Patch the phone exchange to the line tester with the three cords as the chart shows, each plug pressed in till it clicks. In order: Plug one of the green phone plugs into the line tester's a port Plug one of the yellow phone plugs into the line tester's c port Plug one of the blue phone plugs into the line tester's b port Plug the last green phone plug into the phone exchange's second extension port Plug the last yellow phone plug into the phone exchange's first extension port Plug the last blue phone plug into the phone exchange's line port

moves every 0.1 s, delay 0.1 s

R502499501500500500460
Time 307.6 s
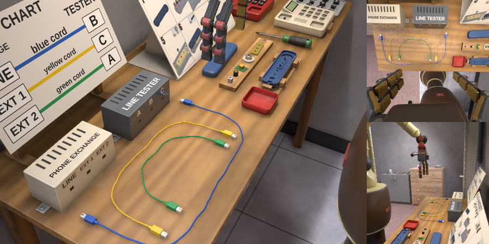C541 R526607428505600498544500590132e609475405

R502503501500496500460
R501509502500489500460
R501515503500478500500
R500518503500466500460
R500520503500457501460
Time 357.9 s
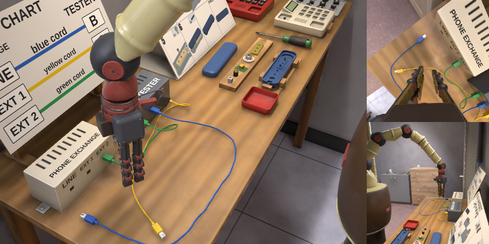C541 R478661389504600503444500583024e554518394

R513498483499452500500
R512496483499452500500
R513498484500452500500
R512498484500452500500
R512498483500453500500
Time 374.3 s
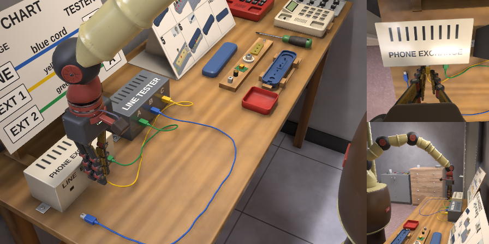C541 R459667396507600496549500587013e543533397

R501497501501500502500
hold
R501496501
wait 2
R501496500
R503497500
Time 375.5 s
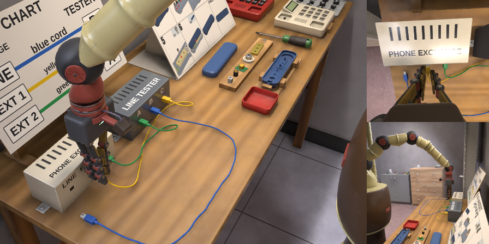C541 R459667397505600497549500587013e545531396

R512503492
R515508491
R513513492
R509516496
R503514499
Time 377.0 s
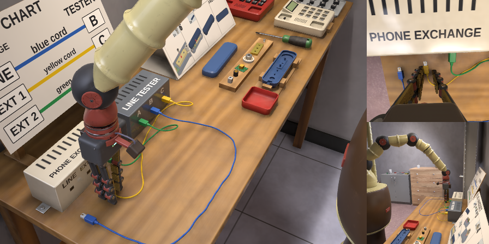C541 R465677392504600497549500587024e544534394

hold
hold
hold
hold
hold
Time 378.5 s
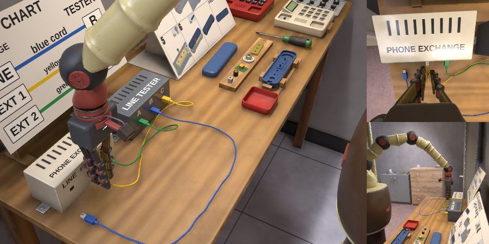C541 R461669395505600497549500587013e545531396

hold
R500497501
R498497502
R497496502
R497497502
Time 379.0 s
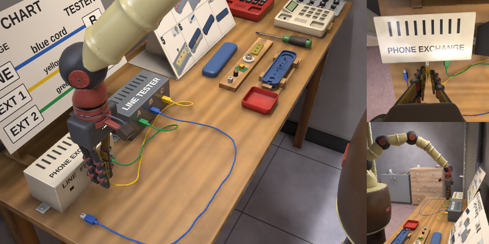C541 R460668395504600497549500587013e545531396

R497498502
R497499503
R497499503
R496498503
R495498504
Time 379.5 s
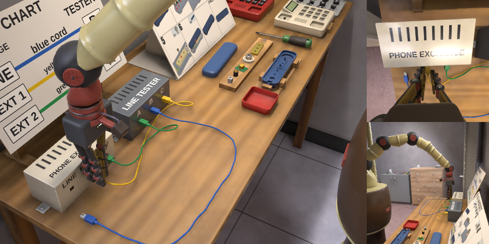C541 R458668396505600497549500587013e544532396

R494498504
R494499504
R493499505
R492498505
R492498505
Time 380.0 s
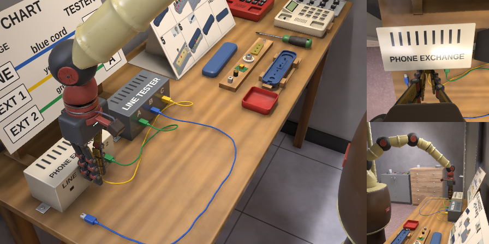C541 R456668397505600497549500587013e542535397

R501498500500500501500
hold
hold
hold
hold
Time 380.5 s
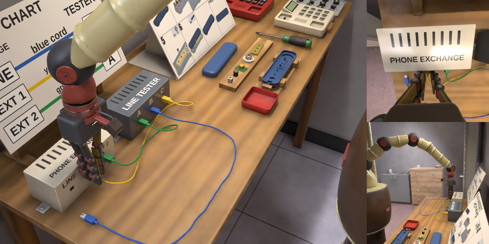C541 R456668397506600497549500587013e542535397

hold
R502498499501500502500
R504498499
hold
hold
hold
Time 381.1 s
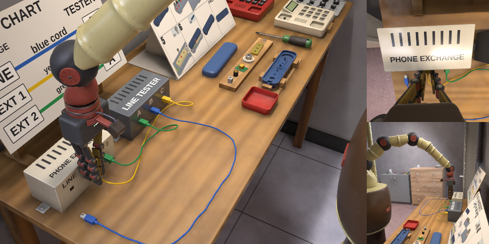C541 R456668397504600498549500587013e543533396

R502497500
hold
hold
hold
R502498500500500501514
R502498500500500501511
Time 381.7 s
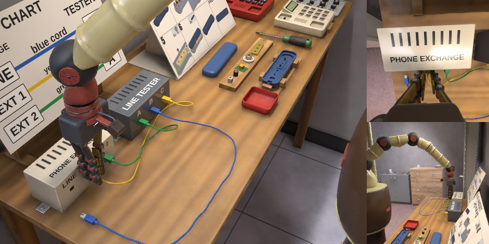C541 R456668397504600498549500587013e543533396

hold
hold
hold
hold
R502494500
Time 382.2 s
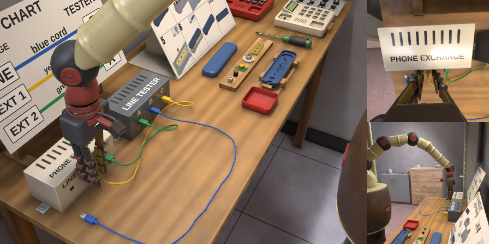C541 R456668397504600498549500587024e543533396

R505485497500500499500
R506479489
R504481476
R503488464500499500500
R502496459500498500500
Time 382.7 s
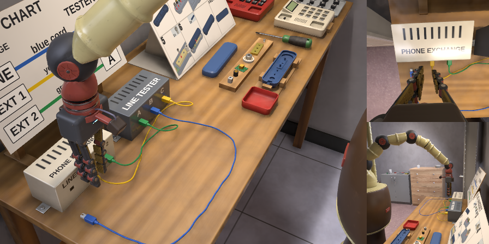C541 R457661390504600498549500587024e545529394

R502502460500498500500
R502509468499498500500
R501511478499498500500
R502512490
R501508497
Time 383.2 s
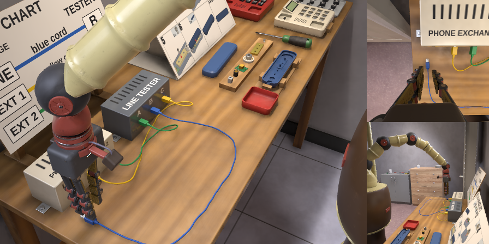C541 R457665373505600498546500589024e545532384

R502503500
hold
hold
hold
hold
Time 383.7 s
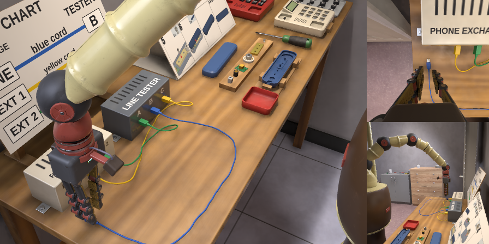C541 R457667373505600498546500589024e544533383

hold
R501498501
hold
R501498501
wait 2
R502506501
R502513501
R503517501
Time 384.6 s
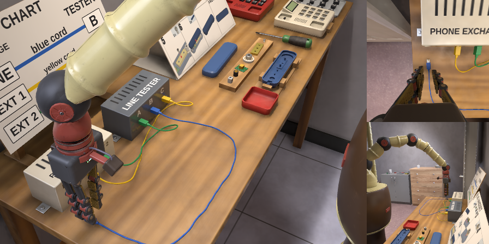C541 R457668373505600498546500589024e543534384

R502514500
R503511500
R502506500
R501501501
R501499501500499500500
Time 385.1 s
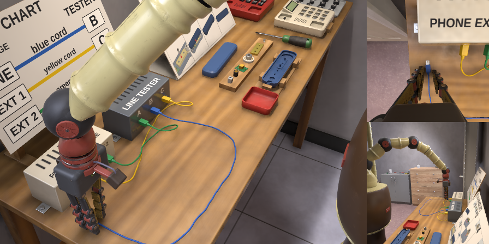C541 R458676373505600498546500589024e542539383

R501498500500499500476
R501498500
hold
hold
hold
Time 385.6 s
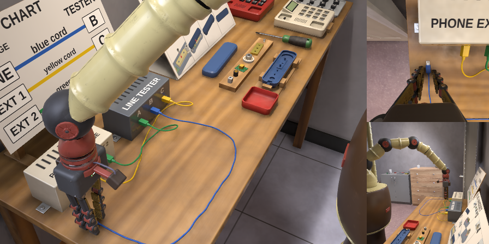C541 R458676373505600498545500589024e541539383

hold
hold
hold
R502497500
R502491501
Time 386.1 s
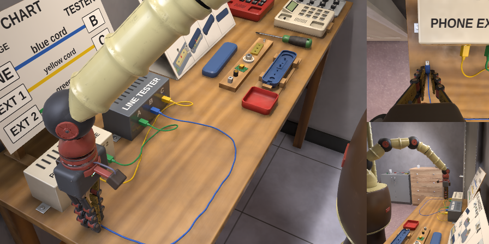C541 R458676373505600498545500589013e541539383

R501484502
R502477507500502500500
R503476513
R499484519500502500500
R493493521500503500500
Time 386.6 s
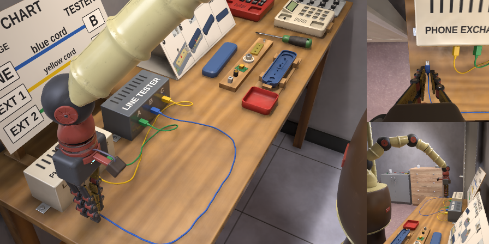C541 R458669376505600498546500589013e544533385

R491499516
R493500509
R497498504
hold
hold
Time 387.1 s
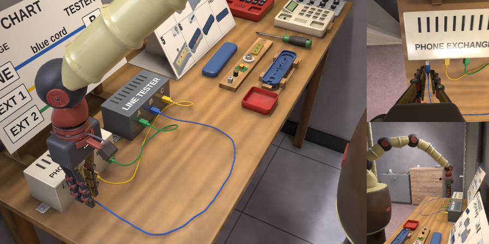C541 R454668382505600497549500587013e542535389

hold
hold
R499498501
R497497502
R496497503
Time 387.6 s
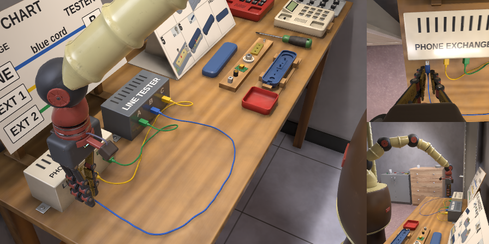C541 R454668383505600498549500587013e542535389

R496498504
R497498503
R497498503
R497498503
R496499503
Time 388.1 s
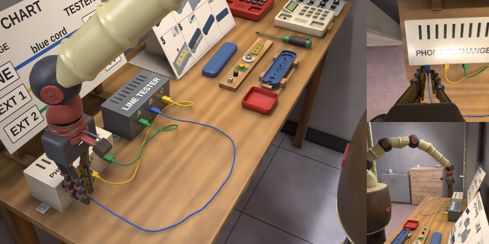C541 R452668384505600497549500587013e541537390

R495499504
R495500504
R495500505
R494499505
R493499505
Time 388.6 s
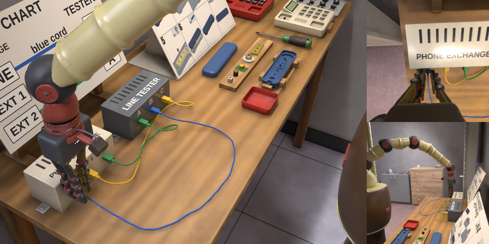C541 R450668385505600497549500587013e540540390

R494499505
R502498501500500501500
hold
hold
R501498501
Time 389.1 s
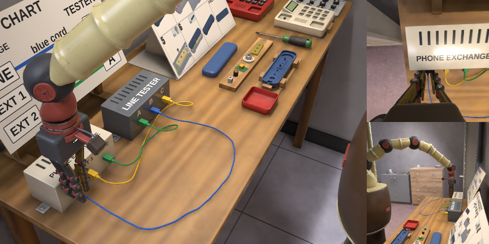C541 R449668385506600497549500587013e539540391

hold
hold
R503498501500501502500
R504498500
hold
hold
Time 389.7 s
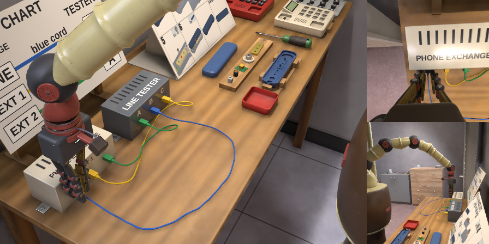C541 R449668385504600497549501587013e540538390

hold
R504498500500500499514
R504498500500500499511
hold
hold
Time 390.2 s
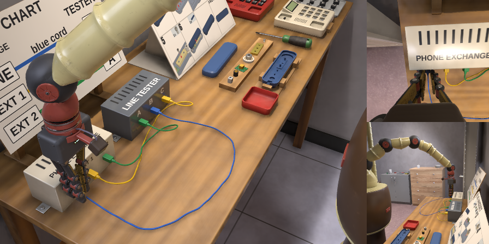C541 R449668385504600497549501587013e540538390

hold
hold
hold
hold
R501492500
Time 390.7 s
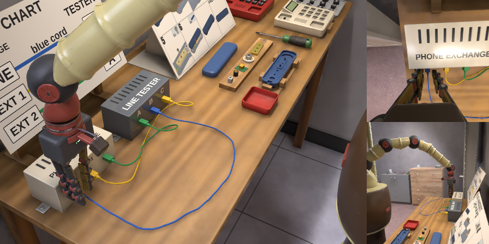C541 R450668385505600497549500587024e540538390

R503482500
R507469497500500501540
R514458493500500500540
R521454489500500500540
R526458486500500500540
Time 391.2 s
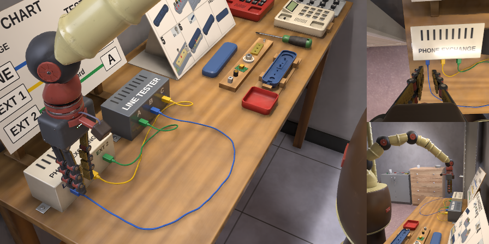C541 R453654383504600497549501587024e545529390

R526465485500500499540
R521470488500500499540
R516478491
R512485495
R508490498
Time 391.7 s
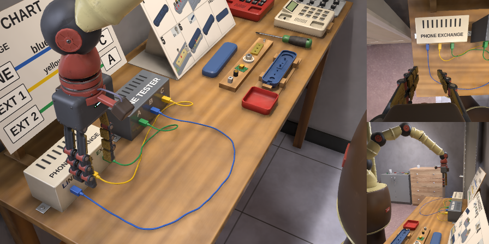C541 R464639377504600497549501587060e556513387

hold
R502497500
hold
hold
hold
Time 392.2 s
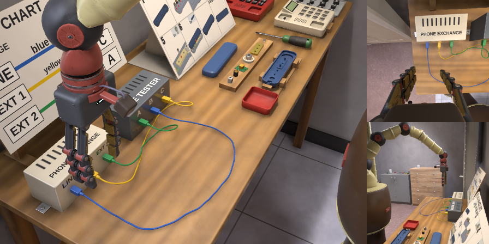C541 R465638376504600497549501587071e557511386

hold
hold
hold
R502498500
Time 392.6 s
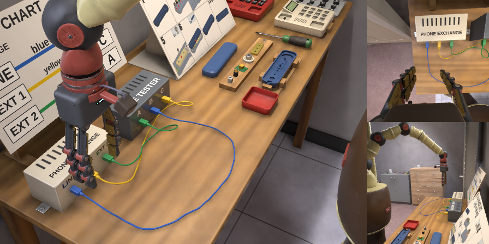C541 R465638376504600497549501587071e557511386

hold
hold
hold
hold
hold
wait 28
done
